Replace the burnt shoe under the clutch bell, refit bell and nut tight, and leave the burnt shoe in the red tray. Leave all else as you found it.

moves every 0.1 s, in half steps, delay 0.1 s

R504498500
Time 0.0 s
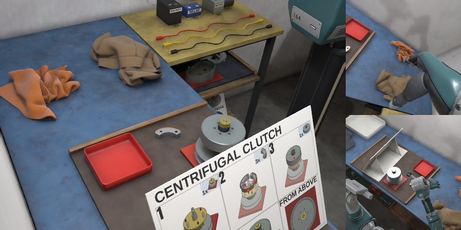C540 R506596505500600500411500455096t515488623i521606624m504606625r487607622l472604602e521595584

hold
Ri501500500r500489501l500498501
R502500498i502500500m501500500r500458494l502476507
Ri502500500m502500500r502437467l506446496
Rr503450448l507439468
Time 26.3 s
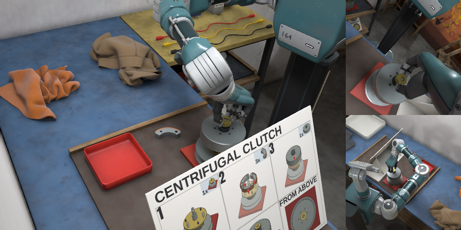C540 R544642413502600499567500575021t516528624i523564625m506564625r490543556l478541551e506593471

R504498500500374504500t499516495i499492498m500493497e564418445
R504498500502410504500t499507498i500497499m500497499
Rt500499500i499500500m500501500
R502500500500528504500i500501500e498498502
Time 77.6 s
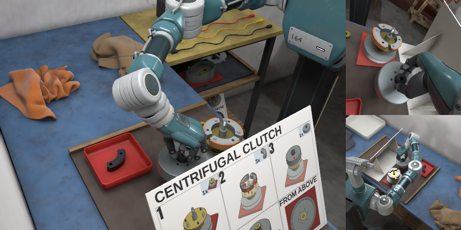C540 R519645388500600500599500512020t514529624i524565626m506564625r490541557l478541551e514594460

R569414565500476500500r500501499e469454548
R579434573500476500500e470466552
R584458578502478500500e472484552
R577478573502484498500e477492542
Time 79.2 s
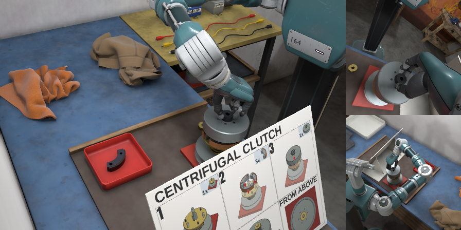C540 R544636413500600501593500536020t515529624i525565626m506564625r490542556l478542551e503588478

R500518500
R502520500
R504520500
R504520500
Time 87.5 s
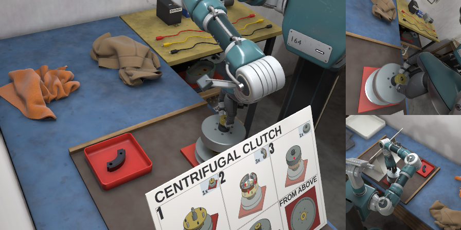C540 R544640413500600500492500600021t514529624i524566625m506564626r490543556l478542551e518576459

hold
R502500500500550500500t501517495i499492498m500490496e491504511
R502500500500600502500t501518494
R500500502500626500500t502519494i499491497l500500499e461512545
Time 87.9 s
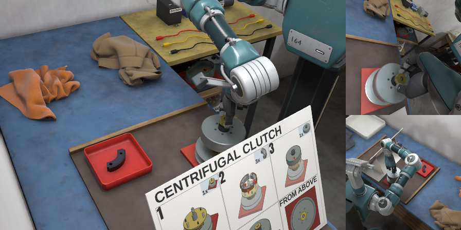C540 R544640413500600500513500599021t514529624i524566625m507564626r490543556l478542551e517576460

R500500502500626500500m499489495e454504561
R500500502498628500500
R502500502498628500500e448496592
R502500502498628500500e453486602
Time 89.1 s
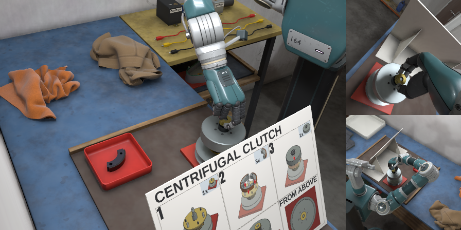C540 R543641413500600500551500414021t514529624i524565624m506564625r490543556l478542551e507554500

R504500502500524502500
R506500502500522502500
R504500502500522502500e543456479
R504500502500522502500e535466484
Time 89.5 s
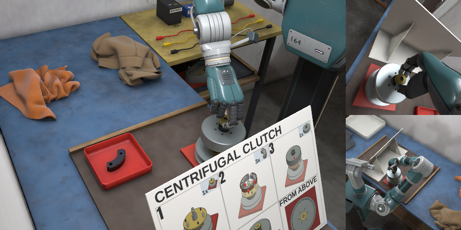C540 R543641413500600500535500406021t514529624i524565625m506564625r490543556l478542551e515542497

R504500502500522500500e521480490
R504500502500524500500e512490495
R506500502502524500500e504496498
R506500502502524502500
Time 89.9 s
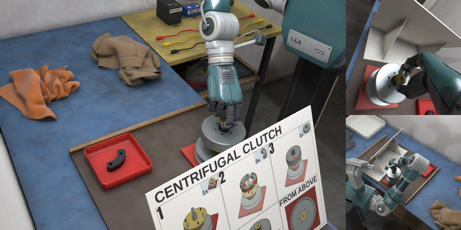C540 R543641413500600500522500402021t515529624i524565625m506564625r490543556l478542551e521537495

R506502502500534500500e463536515
R506502502500554500500
R504500502498570500500
R506500500500582502500e495520462
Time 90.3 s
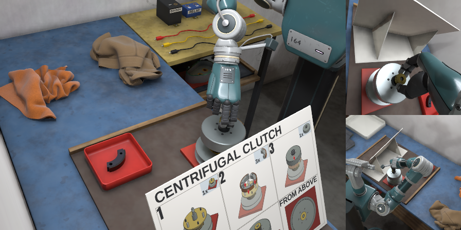C540 R543641413501600500490500400021t514529624i524565625m506564625r490543556l478542551e516542497

R508502497500600502500e527498430
R508502497500618502500e553486402
R506500498500628502500e547506396
R506500498500628502500t505519494e509558401
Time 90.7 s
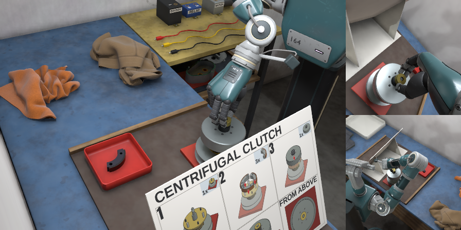C540 R544641413500600499427500432021t514529624i524565625m506564625r490543556l478542551e519542485

R504500498502628500500e498578412
R502500498502628500500
R504500498502628500500
R504500496502614502500t503513497i499495499m500494498e534518445
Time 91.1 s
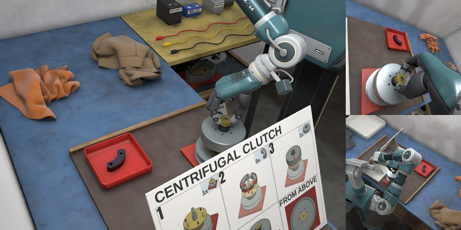C540 R544641413500600500401500514021t515529624i524565625m506564625r490543556l478542551e522553467

R502500496502570500500t501503500i500499500m500498500
R502500498500514500500t500499500i500501500m500501500
R502502498500446500500t501498500i500501500
R502502500500398500500t501498500i500502500m500501500
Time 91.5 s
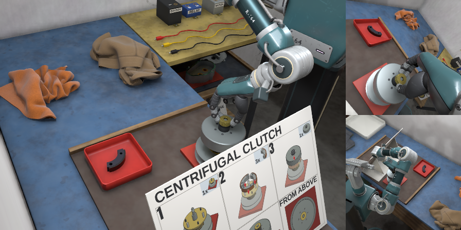C540 R544641413500600500412500548024t514527624i524566625m506566626r490543556l478542551e527555461

R502500502502376500500t501498500i500503500m500501500e446502564
R502500502500372500500t500493500i500507500m500507499r500499502l500499501
R502502502500374500500t500492500i500507500m500510499r500500504l501498505
R504500502500374500500m500508500r500499505l501499504e437506605
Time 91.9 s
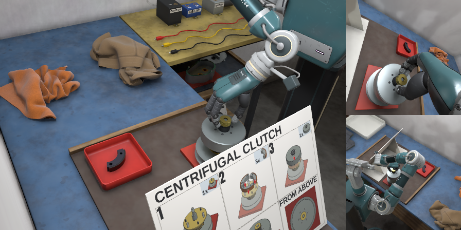C540 R544641413500600500406500465034t515523624i524571625m506570625r490542557l478541551e518555472

R504500502500372500500m500503500r500499503l501498504
R502500502500378500500r500497504l500499504e448522612
R500500502498396500500
R500498500498412498500r500499503l500501503e481508566
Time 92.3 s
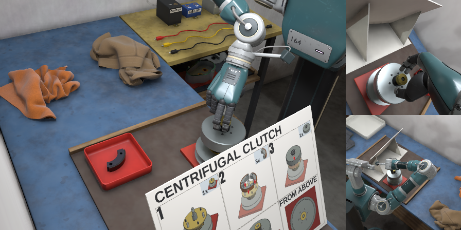C540 R544642413499600501465501406042t515518624i524575625m506576625r490540563l478539557e506557493

R502500500500420498500r500500502l501500502
R500498498500428498500
R500500498500436498500r500500501e484530523
R500498498498440500500e469570522
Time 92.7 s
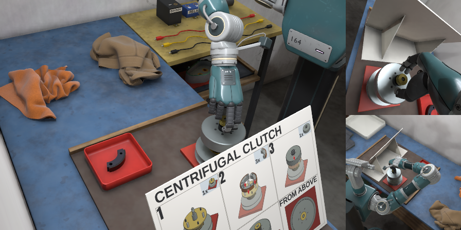C540 R544641413500600500519501402043t515518624i524575625m506576625r490540565l479539560e504558502

R502500500500438500500e461600517
R502500500500430500500e464614506
R502500500500420500500
R502502500500412500500
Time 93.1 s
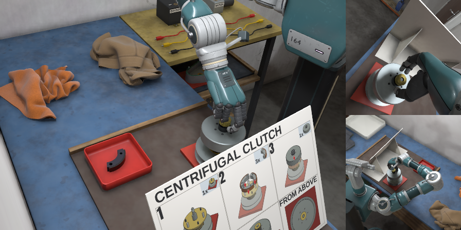C540 R544641413500600500560500420043t515518624i524575625m506576625r490540566l479539560e498575505

R504500500500398500500
R504500500500384500500e512544417
R504500500500374500500
R504500498500372500500e535518391
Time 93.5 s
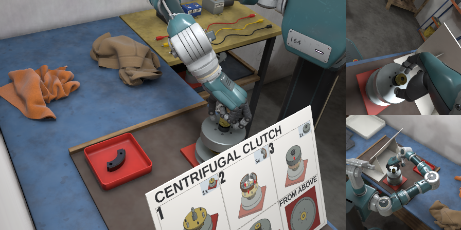C540 R544641413500600500598500481043t515518624i524575625m506576625r490540566l479539560e497588495

R504502500502370502500
R502500500500370502500e551500394
R504500500500372504500e555478404
R502498500500372504500t500502500i500498500m500498500e559442420
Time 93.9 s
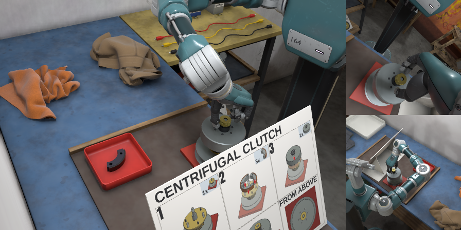C540 R544642413502600499576499565043t515518624i524575625m506576625r490540566l479539560e505591474

R500498500500372504500t500505500i500495500m500496500e557436432
R498498500500378504500m500496500e551438450
R500498500500416504500t500505500i500496500m500496500
R500498500500460504500t500504500i500496500m500496500
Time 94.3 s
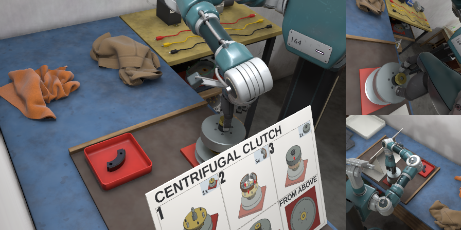C540 R544641413501600500501500600034t515522624i524570625m506572625r490540566l479539560e515580461

Rt500504500i500496500m500496500
R500500500500498502500t500504500i500496500m500496500
Rt500504500i500495500m500496500
Rt500505500i499500500m500496500
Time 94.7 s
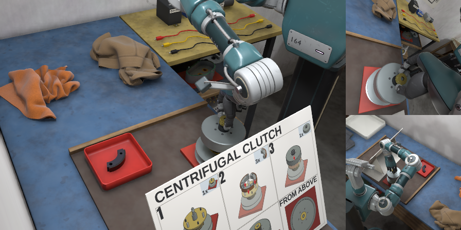C540 R544641413500600500492500600026t515526624i524567625m506568625r490540566l479539560e517578459

Rt500499500i500501500m500498500
R502500500500522502500t501507498i499496499m500498499l500500499
R502500500500568500500t501513496i499491498m500495498r500500497l501500497e485508515
R502500500500608500500i499492498e470508536
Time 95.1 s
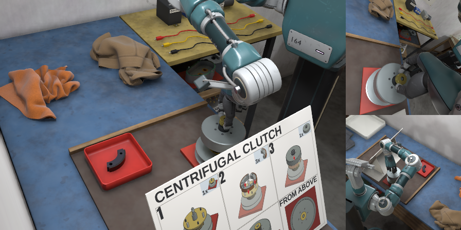C540 R544641413499600500502500600023t515528624i524566625m506566625r490540565l479539559e517578459

R502500502498626500500t501513497i499492498m500494498r500500497l501501497
R504500502500628500500t502514496i499491497m500493497r500500497l501500497e452506565
R504500502500628500500t502516495i499490497m500492497
R504500500500628500500t503519494i498490497r500500497l500500498e452490592
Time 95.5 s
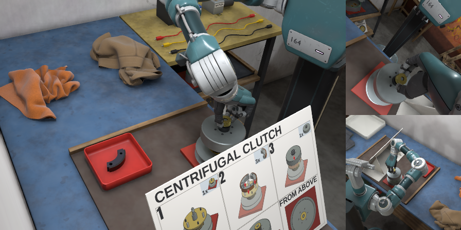C540 R544642413500600500577500563021t514529624i524565625m506565625r490540561l479539555e509579469

R504498500498628500500r500501497l500500498
R504498500498628500500e465474607
R502498500498628500500t502517495i499491498m499494498r500501498l500501498e477460604
R504498500498622500500t502519494i499490497m499493497r500501498e494440587
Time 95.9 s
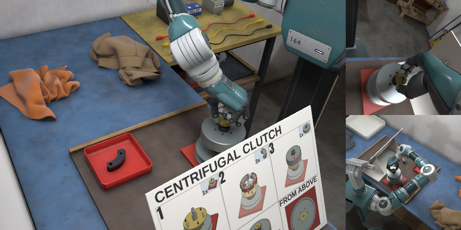C540 R544642413499600501599501490021t515529624i524565625m506564624r490540558l479539553e501576488

R504498500498608500500
R506500498498598500500r499501499l500501499e536398528
R506500498498574500500t503519494r499502499
R504498498498548500500
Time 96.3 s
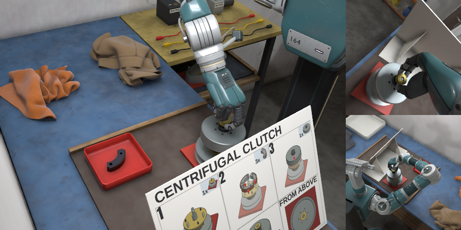C540 R544642413500600501558501418021t514528624i524564625m506564624r490541556l478541551e503561501

R504498498500528500500
R504498498500522502500
R504500498500522502500
R504500498500522502500
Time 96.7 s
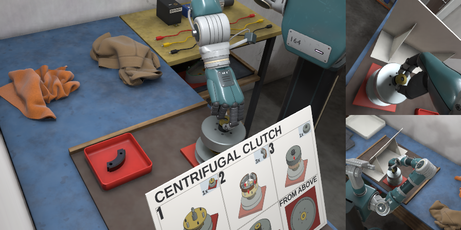C540 R544642413500600500539500408021t514528624i524564625m505564624r490543556l478541551e511547499

R504500498500522502500e546454475
R504500498500522502500e531470484
R504500500500522502500e517484491
R504500500500522502500t505520494i498492498m500494498l500501500e506494496
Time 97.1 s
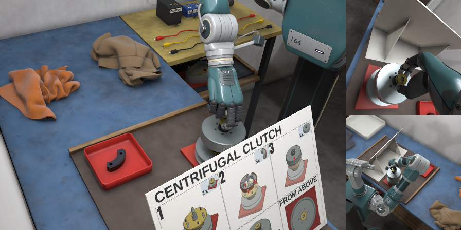C540 R544642413500600500524500403021t514528624i524564625m505564624r490543556l478541551e520538494

R504500498500522502500
R504500498500532500500
R504500498500554500500
R502500498500572502500
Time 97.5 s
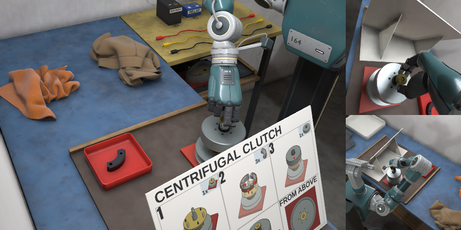C540 R544642413500600500504500400021t514529624i524564625m505565624r490543556l478542551e518540496

R502498498500586502500e494522466
R504500498500602502500e525500432
R504500498500618502500e550488406
R504500498500628502500e547506396
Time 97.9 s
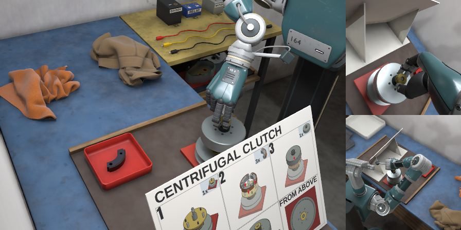C540 R544642413501600500444501417021t515529624i524565625m505565624r490543556l478542551e515545490

R502500498500630502500e511558403
R502500498502630502500e500580410
R502500500502630500500
R504500500502628502500e535536427
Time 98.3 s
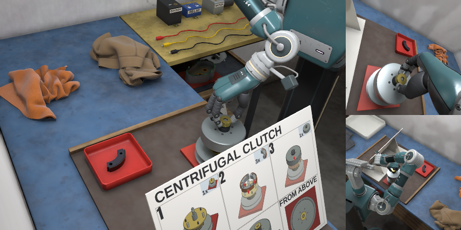C540 R544642413501600499400501492021t515529624i524564625m505564624r490543556l478542551e520552471

R504500500502614502500t502513496i499494498m500496498e538516445
R504500500502570500500t501503500i500498500m500499500
R502500500502514500500t500499500i500501500m500501500
R502500500502446500500t501498500i500501500
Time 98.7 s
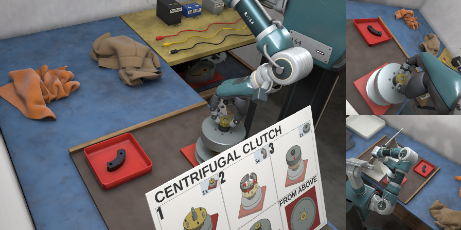C540 R544642413500600499415500553022t514528624i524565626m505566625r490543556l478542551e526557461

R502500500502398500500t501498500i500502500m500502500e479478540
R502500502502376500500t500498500i500503500m500502500e452494561
R502498502500374500500t500493500i500507500m500507500r500499502l500499501
R502500502500374500500t500493500m501506500r501497503l501498505
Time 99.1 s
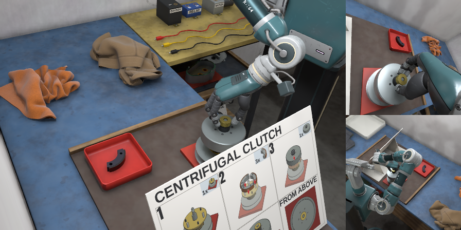C540 R544642413500600500400500498027t515526624i524567626m505567625r490543556l478542551e521554468

R502498502500372500500t500495500r500498506l500499503
R504500502500372500500t500499500r500499504l501499505e436524615
R502500500500378500500r500500503l501499504
R502498500498396500500r500500502e466518589
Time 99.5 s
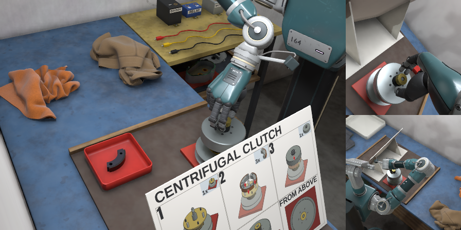C540 R544642413500600501448501415039t515520624i524573626m506573625r490540562l478540556e508558488

R502500500498412500500r500500502
R502498500500420498500r500500502l500500502
R500500498500428498500r500500502
R500498496498434498500r500500502l500500501
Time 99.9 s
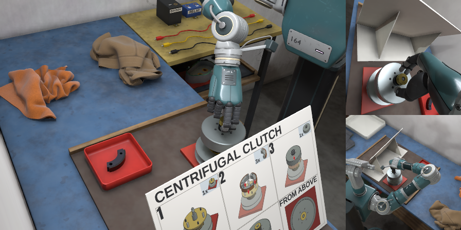C540 R544642414499600501501501400039t515520624i524573626m506573625r490540564l479539559e503560501

R502498498498438498500e475556518
R502498500500438500500e463596517
R500500502500428500500e463624509
R502500500500418500500e473628490
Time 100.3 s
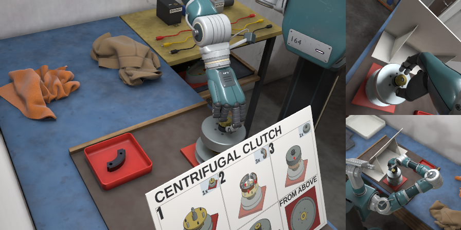C540 R544642413500600500544500410038t515520624i524573626m506573625r490540566l478539560e499569505

R502500500500410500500e488626465
R504502500500396500500e502602438
R502502500500382500500
R504500498500374500500
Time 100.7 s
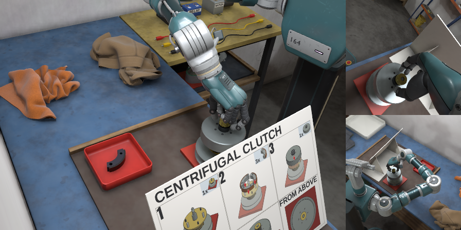C540 R544642413500600500593500462038t515520624i524573626m506573625r490540566l479539560e496593499

R504500500500372502500e536500389
R504498500500372502500e544484389
R504498500500372504500
R504500498500372504500
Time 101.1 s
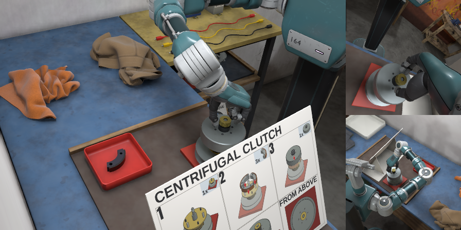C540 R544642413501600499588499548038t515520624i524573626m506573625r490540566l479539560e503595478

R502500498500372504500t500503500i499497500m500498501
R502498498500372504500t500505500i499494500m500496501
R502498500500380504500t500505500m500496500e555364450
R500496502500418506500t500504500i500494500m500494500
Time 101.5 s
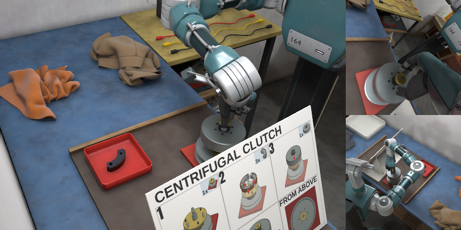C540 R544642413502600499518500598032t515523624i523569626m506571626r490540566l479539560e512593463

R498496502500464504500t500504500i500494500m500494500
R500502500t500504500i500499500m500495500
Rt500499500m500494500
Rt501500500i500498500m500499500
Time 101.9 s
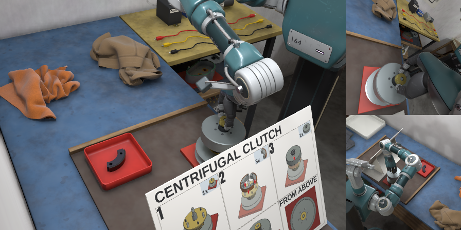C540 R544642413500600500492500600024t515527625i524566626m506565626r490540566l479539560e517578459

Rt501508498i500493498m500496498r500500499l500500499
Rt501516496i499490497m500493496r500500497l501500497
R502500500500526500500
R502498498500574500500r500500497l501501497e483510517
R502498498500612500500r500500497l501500497
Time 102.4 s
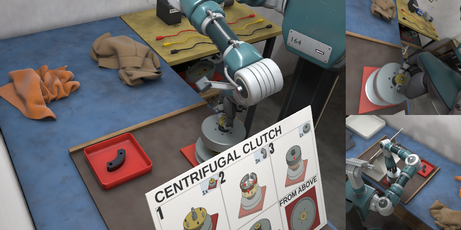C540 R544642413500600500493500600021t515528624i524564625m506564625r490540564l479539558e516579460

R502498500500626500500t502515496i498491498m499492497l500500498e459508551
R502498500500628500500t503516495i498489497m499491496r500500497l500500498
R502498500500628500500t503518495i498488497m499490497l500500498e450498584
R504498500498628500500r500501497l500501498
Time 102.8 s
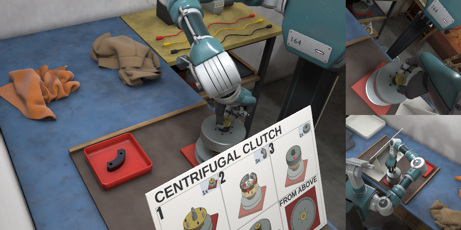C540 R544642413499600500571500570021t514528624i524565626m506564625r490540560l479540555e509580469

R504498500498628500500l500501498e455484607
R502498500498628500500t503519494e465474607
R502500502498628500500r500501499l500501499e479456602
R504500502498622500500
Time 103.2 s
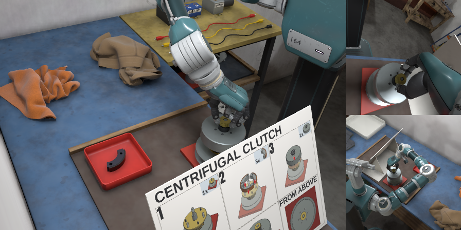C540 R544642413499600501599501489021t515528624i524564626m505563625r490541557l478541552e501577489

R504500502498608498500e510426561
R504500500498596498500r499501499l500501499
R506500500498572500500
R506500502498544502500
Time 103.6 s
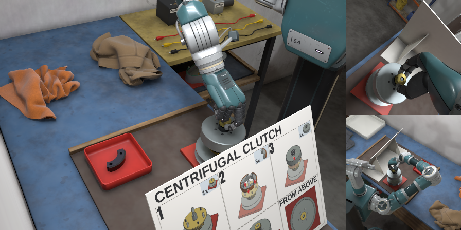C540 R544642413500600501563500422020t515528624i524564626m505562625r490542557l478542551e502562501

R504500502500528502500e537440487
R504500502500522500500
R504500502500522500500
R504500500500522500500
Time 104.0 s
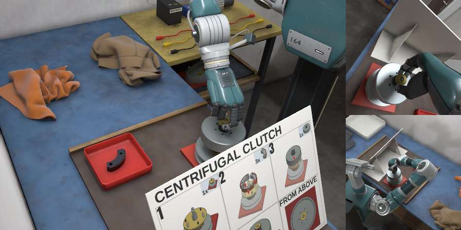C540 R544642413500600500541500409020t514527624i524563626m505562625r490542556l478542551e510549499

R504500502500522502500
R504500502500522502500e541460477
R504500502502522502500e517482491
R504500502500522500500e500500498
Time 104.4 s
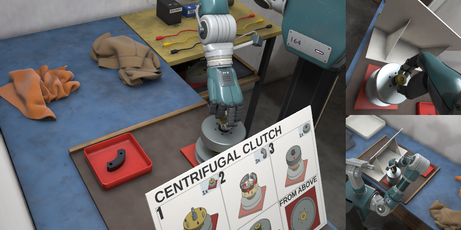C540 R544642413500600500526500403020t514528624i524563626m505563625r490542556l478542551e520538494

R504500502500522500500
R506502502500530500500
R504502502500554502500
R504500500500574502500e469542492
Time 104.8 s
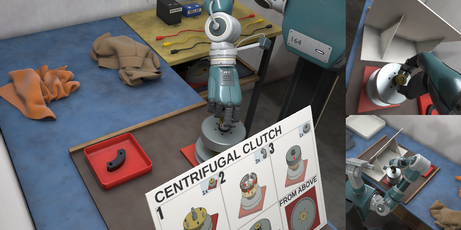C540 R544642413500600500509500400020t514528624i524563626m505563625r490542556l478542551e517540496

R504500500500590502500
R504500500500608502500e529496428
R504500500500622500500e551488404
R504500498500628502500e543510397
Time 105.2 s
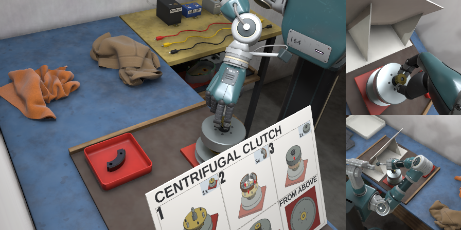C540 R544642413501600500451500413020t514528624i524564626m505563625r490542556l478542551e516545489

R504500498500628502500e505566403
R504500500500628502500e498582412
R502500500502628500500t506520494i498489496r500501500
R504500500502628500500e535534431
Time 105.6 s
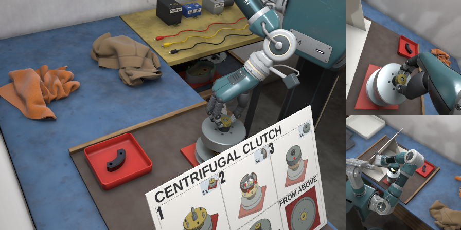C540 R544642413500600499401500483020t513528624i524563626m505563625r490542556l478542551e520553471

R504500500502610500500t503512497i499494498m501495498e535516449
R504500500502566500500t500502500i500499500m500499500r500499500
R502500500502508500500t499499500i500501500m500501500
R502500500500442500500t500498500m499501500
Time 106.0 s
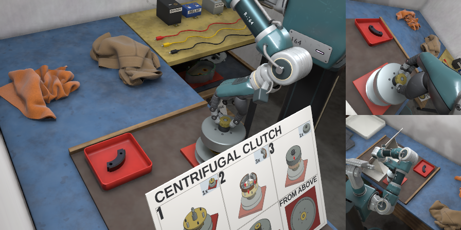C540 R544642413500600500415500552022t514528624i524564626m506564626r490543556l478542551e526557460

R504500500500394500500t500498500i500502500m500502500
R504498502500374500500t500498500i500502500m500502500e446500564
R502498502500372500500t500493500i500509500m500508500r500499502l500499502
R502500500500374500500t501494500m501510499r500499503l500499503
